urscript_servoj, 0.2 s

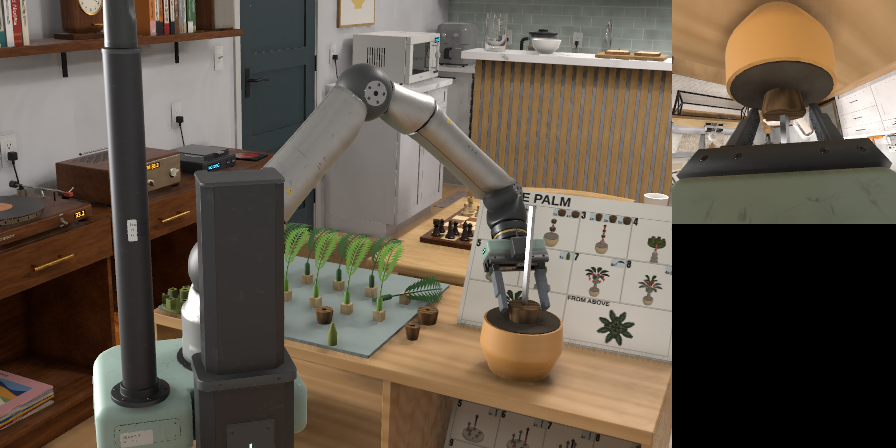R joints 74 39 -9 93 -39 69 -52, -21 -532 129, -68 10 -72, -15 -99 0, 67. Torso joints 516. Base. Camera -1272 202 686, 92 -28 -28, -28 -96 2
servoj([1.2980, 0.6797, -0.1537, 1.6152, -0.6824, 1.2015, -0.9060])
rq_move(100)
set_torso([0.516])
set_base([0.000, 0.000, 0.0000])

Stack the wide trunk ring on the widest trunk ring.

servoj([1.2914, 0.6756, -0.1516, 1.6057, -0.6775, 1.2170, -0.9099])
